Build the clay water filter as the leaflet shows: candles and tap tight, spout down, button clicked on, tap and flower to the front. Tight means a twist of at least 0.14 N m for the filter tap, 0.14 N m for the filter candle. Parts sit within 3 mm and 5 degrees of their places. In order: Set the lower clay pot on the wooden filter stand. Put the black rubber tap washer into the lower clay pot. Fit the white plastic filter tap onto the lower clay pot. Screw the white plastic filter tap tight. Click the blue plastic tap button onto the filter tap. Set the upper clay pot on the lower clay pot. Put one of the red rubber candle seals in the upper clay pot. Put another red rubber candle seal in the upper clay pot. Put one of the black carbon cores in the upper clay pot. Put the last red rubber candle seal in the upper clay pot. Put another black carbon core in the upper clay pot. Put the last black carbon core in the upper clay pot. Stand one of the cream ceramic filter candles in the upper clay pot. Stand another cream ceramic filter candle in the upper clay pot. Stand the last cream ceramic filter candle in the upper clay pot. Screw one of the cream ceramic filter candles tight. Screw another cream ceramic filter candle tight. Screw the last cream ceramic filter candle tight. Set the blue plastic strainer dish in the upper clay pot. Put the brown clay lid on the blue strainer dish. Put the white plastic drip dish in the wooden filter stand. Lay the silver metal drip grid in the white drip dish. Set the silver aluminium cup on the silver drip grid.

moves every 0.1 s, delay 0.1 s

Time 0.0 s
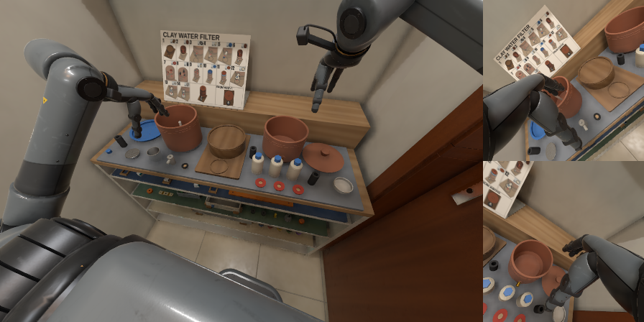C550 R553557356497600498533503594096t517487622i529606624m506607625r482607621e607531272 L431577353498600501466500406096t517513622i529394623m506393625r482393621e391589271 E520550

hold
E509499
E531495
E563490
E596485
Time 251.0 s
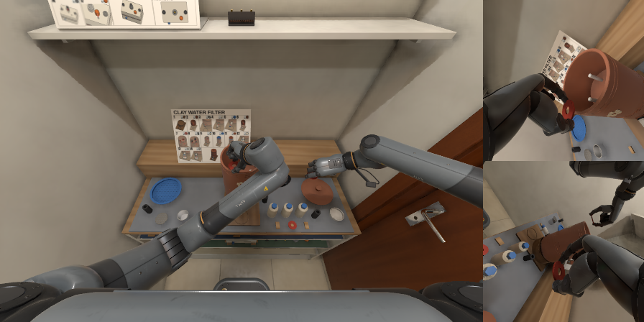C550 R575636350487591540401493485023t516517624i526569625m506544568r487541561e627558260 L494618348453588497521508403022t516482624i526431625m506456564r486458556e457614274 E500550

R491484513500502500500 L494505524501485500500e506485521
R491485512 L495509520500488500500e504487517
R492486510501501500500 L496513516500491500500e500490513
R493487509501502500500 L496517512501495500500e499496507
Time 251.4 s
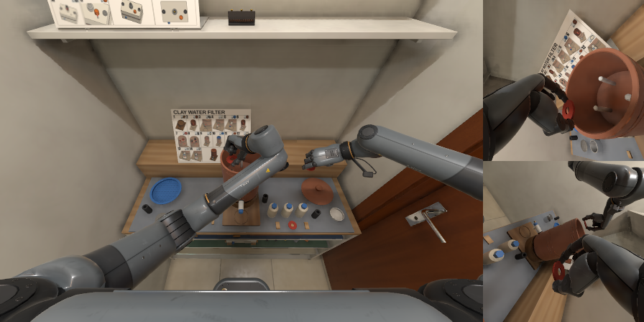C550 R572630355488590541401493487023t516517624i526569625m506544568r487541561e626557262 L492623357454588488540509409022t516482624i526431625m506456564r486458556e458608282 E500550

R493489508 L497520508501498500500e499500500
R493491506500501500500 L498521504500499500500e499502497
R495493505 L498520502
R496494504500501500500 L499518501
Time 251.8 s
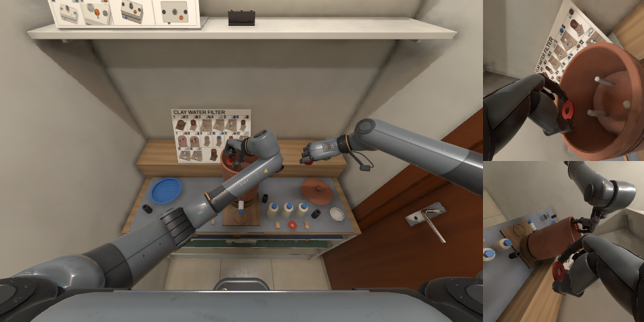C550 R569625358489590541401493489023t516517624i526569625m506544568r487541561e626557264 L491631359454588487542509410022t516482624i526431625m506456564r486458556e458608281 E500550

R497495502 L500516501
R497497501 L500515500
R498497501500501500500 L500514500
R498498501 L500512500
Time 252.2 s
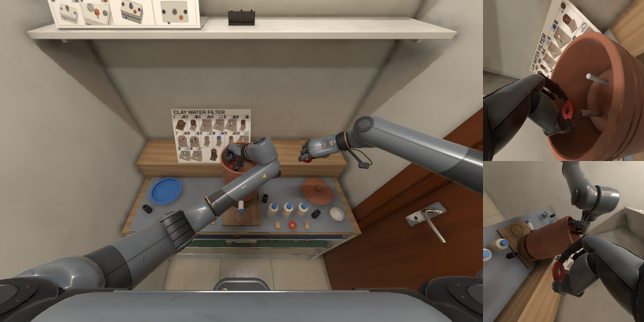C550 R568624359490591541401493490023t516517624i526569625m506544568r487541561e625556265 L490638360454588487542509410022t516482624i526431625m506456564r486458556e458610280 E500550

R499498501 L500509500
R499499501 L499506500
R499499501 L500504500
hold
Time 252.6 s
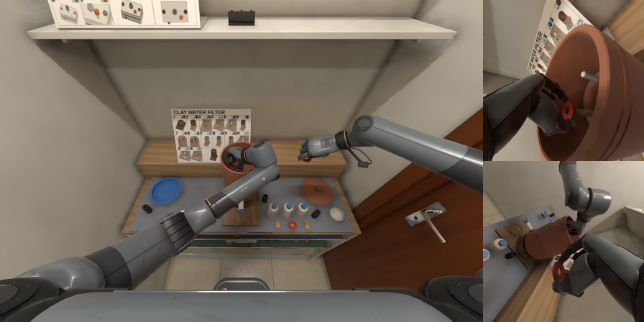C550 R567623359490591541401493490023t516517624i526569625m506544568r487541561e625556265 L490642360454588487542509410022t516482624i526431625m506456564r486458556e458610279 E500550

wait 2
L500500499
L500501499
L499502499
L499502499
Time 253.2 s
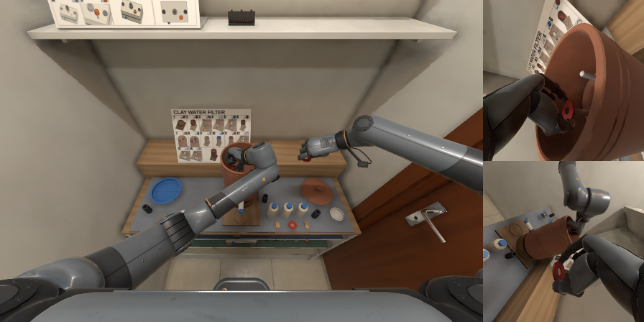C550 R567623359490591541401493490023t516517624i526569625m506544568r487541561e625556265 L490642360454588487542509410022t516482624i526431625m506456564r486458556e458610279 E500550

L500503499
L500503500
L500503500
L500503500
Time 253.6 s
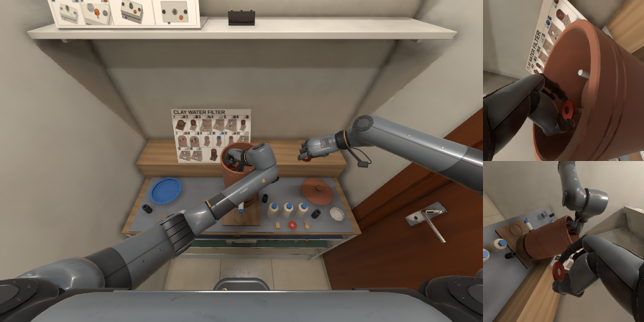C550 R567623359490591541401493490023t516517624i526569625m506544568r487541561e625556265 L490643360454588488542509410022t516482624i526431625m506456564r486458556e458611279 E500550

L500503499
L500503499
L500504500
L500504500
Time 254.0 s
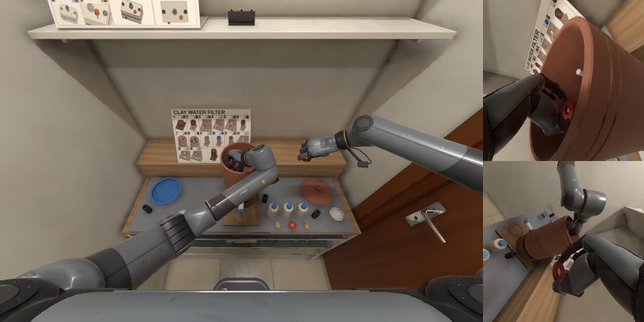C550 R567623359490591541401493490023t516517624i526569625m506544568r487541561e625556265 L490645359454588487542509410022t516482624i526431625m506456564r486458556e458611278 E500550

L500504500
L500504500
L500505499
L500505499
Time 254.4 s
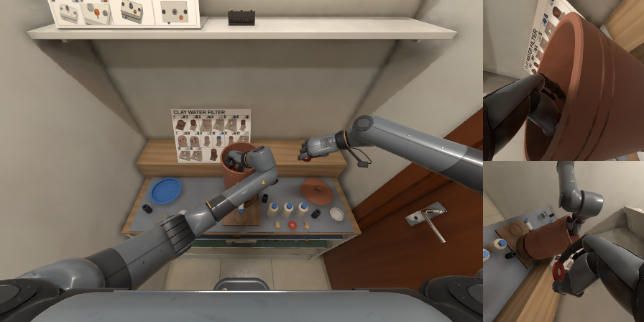C550 R567623359490591541401493490023t516517624i526569625m506544568r487541561e625556265 L491647359454588488542509410022t516482624i526431625m506456564r486458556e458611278 E500550

L499505500
L499505500
L500505500
L500504500
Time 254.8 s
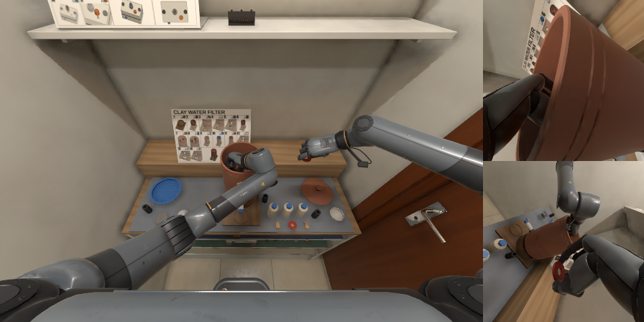C550 R567623359490591541401493490023t516517624i526569625m506544568r487541561e625556265 L490649359454588487542509410022t516482624i526431625m506456564r486458556e458611278 E500550

hold
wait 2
Lt501496500i500504499
Lt500499500i500501500
Lt500501500i500499500
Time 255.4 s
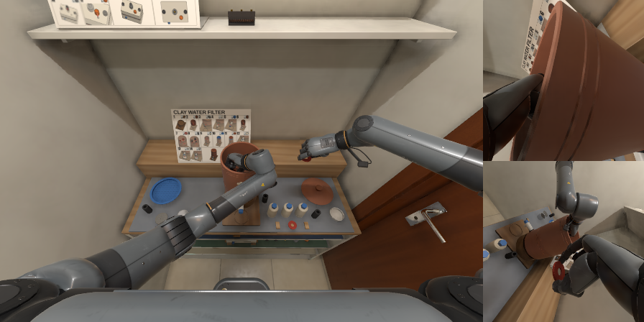C550 R567623359490591541401493490023t516517624i526569625m506544568r487541561e625556265 L490650359454588488542509410023t516482624i526431625m506456564r486458556e458611278 E500550

Rt502506499i499495499m500500501 Lt500502500i500498500
Lt500502500i500498500
Lt500503500i500497500
Li500495500m500500502r500501502
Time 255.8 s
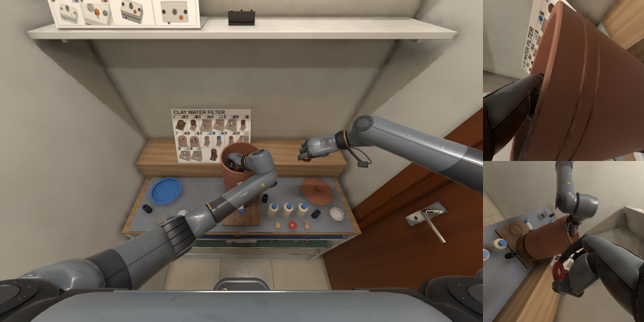C550 R567623359490591541401493490023t517517623i526570625m506544569r487541561e625556265 L490650359454588487542509410026t516485624i526428625m506456564r486458556e458611278 E500550

Lt501500500m500500506r500501505
Lt501498500r500501505
Lm500500506r500501506
Lm500500506r500501505
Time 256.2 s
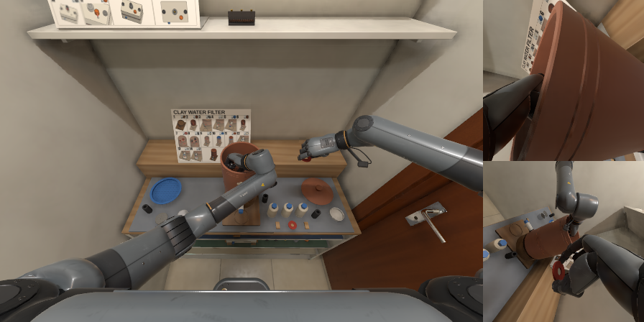C550 R567623359490591541401493490023t517517623i526570625m506544569r487541561e625556265 L490650359454588487542509410028t517484624i526424625m506456570r487459562e458611278 E500550

Lr500501504
L500499500r500500503
L500497500m500500501
L500494500
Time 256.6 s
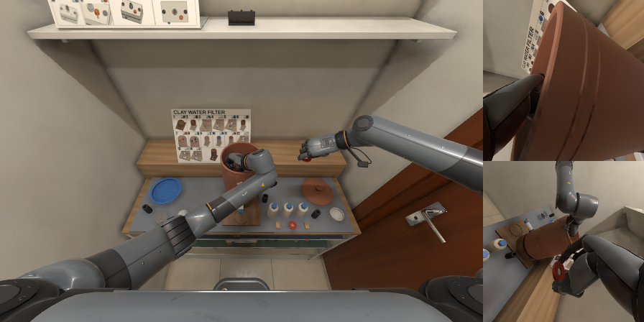C550 R567623359490591541401493490023t517517623i526570625m506544569r487541561e625556265 L490649359454588487542509410027t517484624i526424625m506456574r487460566e458611278 E500550

L500490500
L500486500
L500482500
L500479500
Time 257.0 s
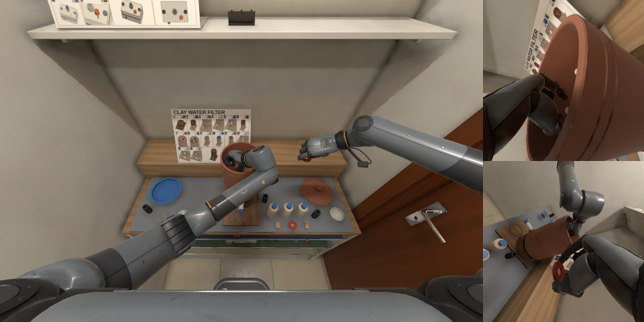C550 R567623359490591541401493490023t517517623i526570625m506544569r487541561e625556265 L490644359454588488542509410027t517484624i526424625m506456574r487460567e458611278 E500550

R499499500 L500477500
L500475500
R499498501 L500473499
R498497502 L499472499e498495508
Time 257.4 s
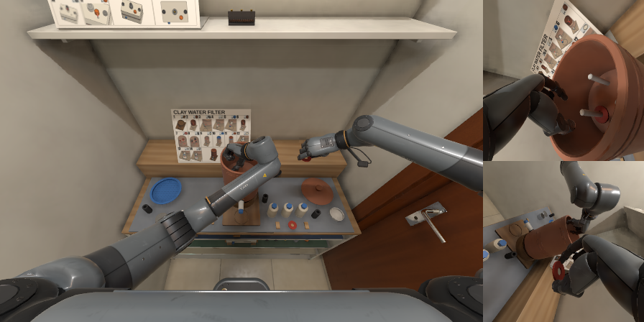C550 R567623360490591541401493490023t517517623i526570625m506544569r487541561e625556265 L490633359454588488542509410027t517484624i526424625m506456574r487460567e458609280 E500550

R496497502 L497471500e496494509
R492497503 L491474498e496497505
R488496504 L485479495e496503497
R483495505 L477484492t500499500i500501500e494509490
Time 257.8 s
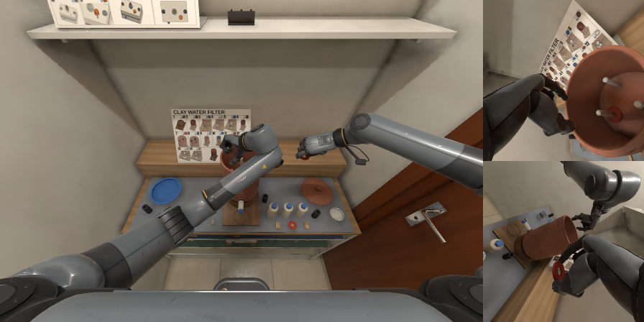C550 R564621361490591541401493490023t517517623i526570625m506544569r487541561e624557267 L487621358454588488542509410027t517484624i526424625m506456574r487460567e456608282 E500550

R477494506 L470490490501499500500e489512485
R473494507 L464495488e481513484
R471495507t500506500 L460498487
R470495508 L458501487500500501500
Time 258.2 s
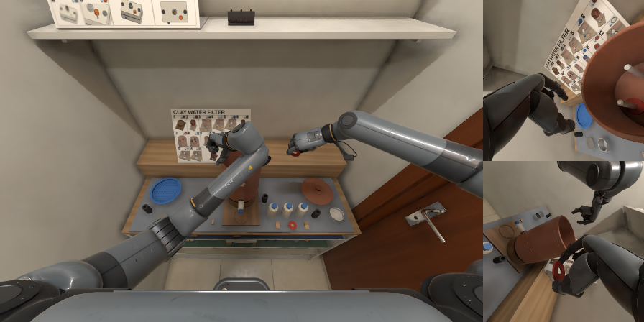C550 R553619364490591541401493490023t517517623i526570625m506544569r487541561e622558273 L472618353455589488542510410026t517483624i526424625m506456574r487460567e449614275 E500550

R470496508 L458503488
R471497507 L458507490500499501500t500499500
R471497507 L458510491
R471497507e489501516 L458514491500500500500e482510471
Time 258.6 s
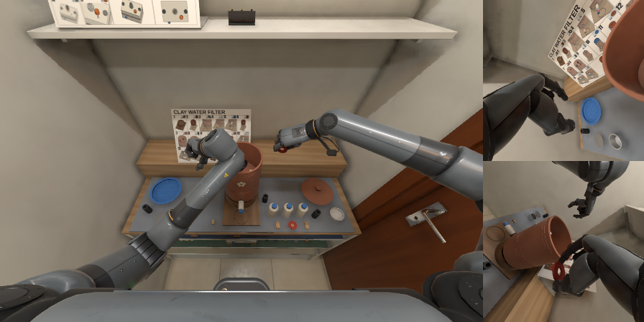C550 R540618367490591541401493490023t516517624i526570625m506544569r487541561e617561280 L453621348454588488543510410026t517483624i526424625m506456574r487460567e437618265 E500550

R472498507 L457518492e484509468
R472498506 L457521493
R471499506 L457521493
R471499506 L457520493501501501500
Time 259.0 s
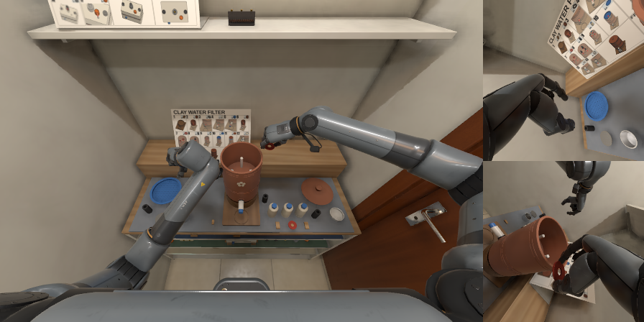C550 R527617370490591541401493490023t516517624i526570625m506544569r487541561e611562287 L434630345455588489543510410026t517483624i526424625m506456574r487460567e429621252 E500550

R472498507 L457520493
R473499506 L458520493
R473499506 L459522494
R475501505 L459524494500500500500
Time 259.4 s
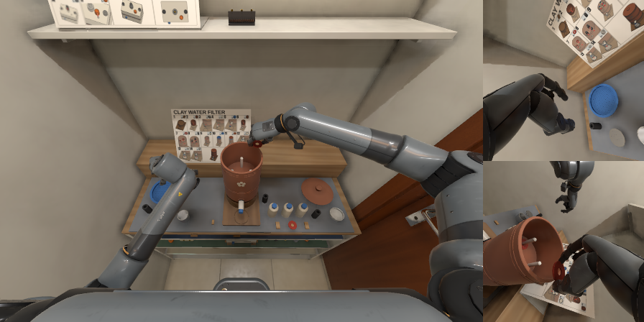C550 R515617373490591541401493490023t516517624i526570625m506544569r487541561e604565294 L415639342454588489542511410026t517483624i526424625m506456574r487460567e420620241 E500550

R479501505 L461526495e483494481
R483503504 L463529496
R487505503 L465531497
R490505503 L466532497
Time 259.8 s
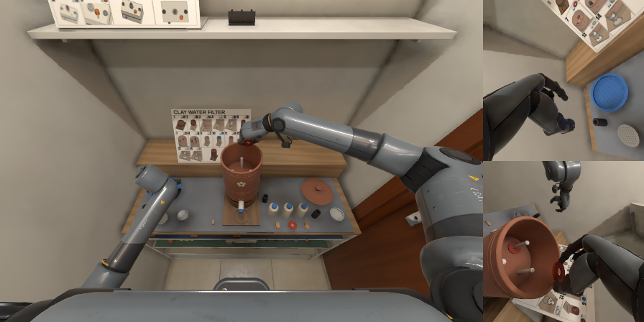C550 R507618375490591541401493490023t516517624i526570625m506544569r487541561e599567298 L399652340454588489542511410026t517482624i526424625m506456574r487460567e415618234 E500550

R492506503 L467533497
R493507503e494501504 L468534498
R493508503 L470534499
R494509503 L472533499
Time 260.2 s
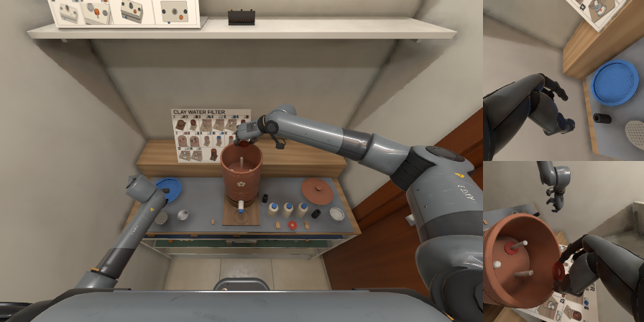C550 R503621376490591541401493490023t516517624i526570625m506544569r487541561e595567300 L384667339454588489542511410025t517482624i526424625m506456574r487460567e412616232 E500550

R495510502 L477531499
R497512501 L484529499
R499514500 L490528499
R500516500 L495526500e501500507
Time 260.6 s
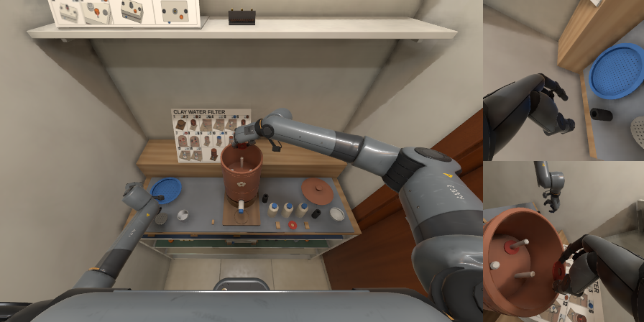C550 R502627377490591541401493490023t516517624i526570625m506544569r487541561e593570300 L376680338454588489542511410025t517482624i526424625m506456574r487460567e412617234 E500550

R500517501 L497525500
R500516501 L497524499
R499515500 L498523499
R500514500 L499520500
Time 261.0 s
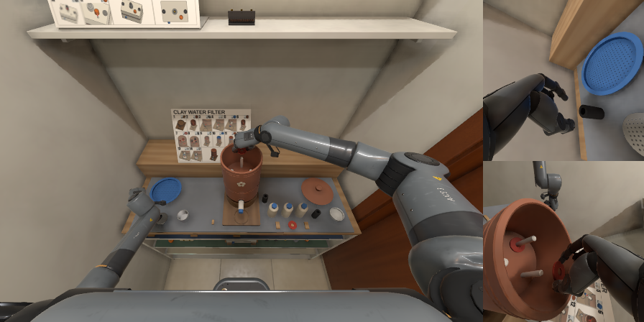C550 R501634377490591541401493490023t516517624i526570625m506544569r487541561e591574300 L375691338454588489542511410025t517482624i526424625m506456574r487460567e414617237 E500550

R501512500 L499517500
R500511500 L500514500
R500510500 L501513499
R500508500 L501512500
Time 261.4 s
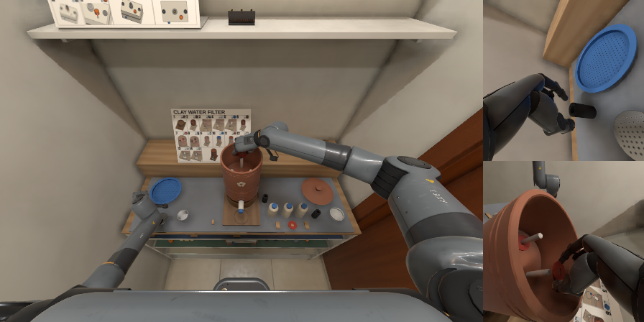C550 R501639377490591541401493490023t516517624i526570625m506544569r487541561e590576300 L375698338454588489542511410025t517482624i526424625m506456574r487460567e415618241 E500550

R500506499 L500509500
R500505499 L500506500
R500503500 L500504500
R500501500 L500502500
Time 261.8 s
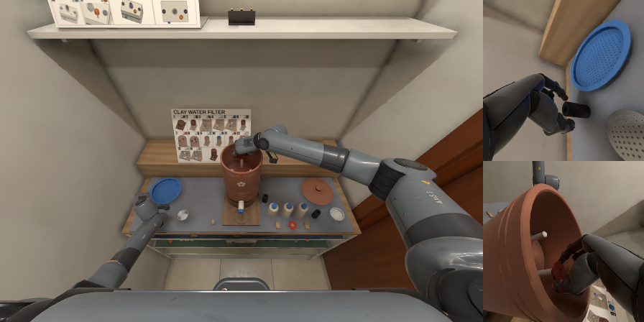C550 R501641377490591541401493490023t516517624i526570625m506544569r487541561e590577300 L375701338454588490542511410025t517482624i526424625m506456574r487460567e416618243 E500550

L500501500
hold
hold
R500501500
L500499501
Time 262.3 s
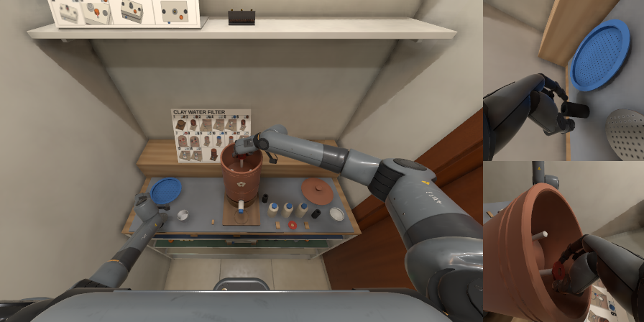C550 R501642377490591541401493490023t516517624i526570625m506544569r487541561e589577300 L375702338454588490542511410025t517482624i526424625m506456574r487460567e416618243 E500550

R500501499
R500502499 L499499501
R500503500
R499503500 Lt500497500i500505500
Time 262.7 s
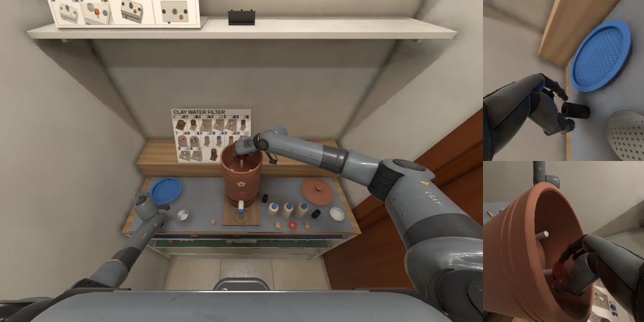C550 R501642377490591541401493490023t516517624i526570625m506544569r487541561e589578299 L374701339454588490542511410025t517482624i526424625m506456574r487460567e416618243 E500550

R499503500 L500500500t500495500i499507500
R500504500 Lt500495500
R501504499 Lt500495500i499507500
R501503499 Lt500495500i499507500
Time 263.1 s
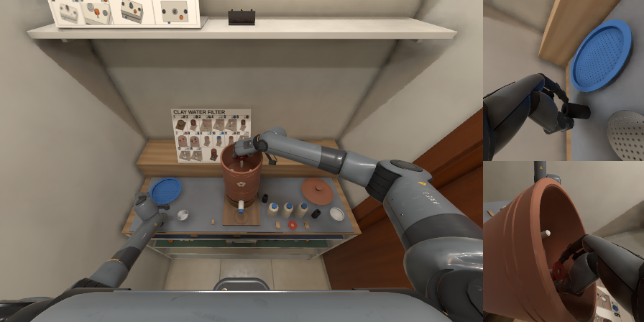C550 R501644377490591541401493490023t516517624i526570625m506544569r487541561e589579299 L374701339454588490542511410017t517477624i525432625m506456574r487460567e416618243 E500550

R500503500 Lt500495500i499507500
R500503500 Lt500499499i500503499
R500504500 Lt501496499i500506498r500500499
R500505500 Lt501491498i499509497m500500497r500500497
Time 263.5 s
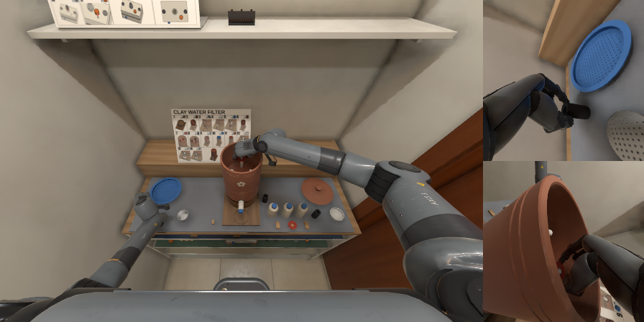C550 R501646377490591541401493490023t516517624i526570625m506544569r487541561e588579299 L374701339454588490542511410014t517476624i525436625m506456574r487460567e416618243 E500550

R500505500 L500500500t501489498i499510497
R500505500 Lt501489498m500500497r500500497
R500505500 Lm500500497r500500497
R500505500e499499501 Li499510497m500500497r500500497
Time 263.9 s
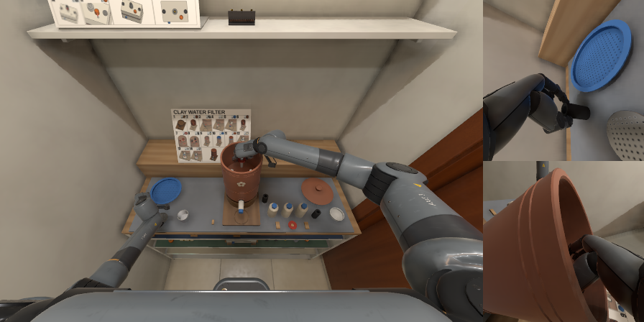C550 R501648377490591541401493490023t516517624i526570625m506544569r487541561e587581299 L374701339454588490542511410012t516475624i525437625m506456571r487460563e416618243 E500550

R500505500 Lm500500497r500500497
R501504500
R501503500 Lt503490498m500500497r500499497
R500502500
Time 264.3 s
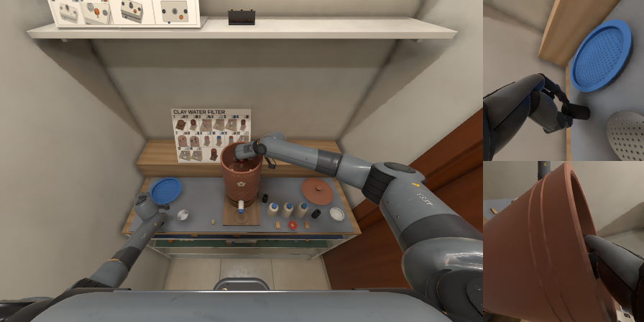C550 R501650377490591541401493490023t516517624i526570625m506544569r487541561e587580299 L374701339454588490542511410012t516475624i525437625m506456568r487459560e416618243 E500550

hold
Lm500500497r500499498
hold
hold
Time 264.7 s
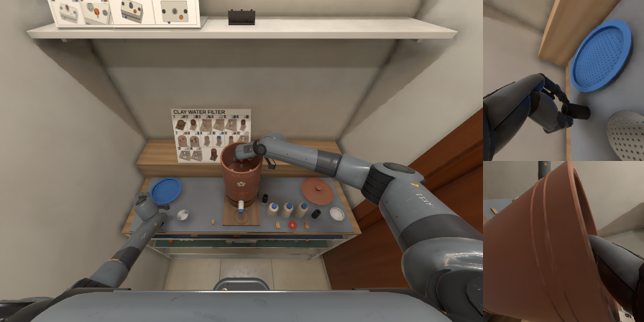C550 R501650377490591541401493490023t516517624i526570625m506544569r487541561e587581299 L374701339454588490542511410012t516475624i525437625m506456564r487458557e416618243 E500550

Rt501503500i500497500
Rt500501500i500499500
Rt500499500i500501500
Rt500498500i500502500
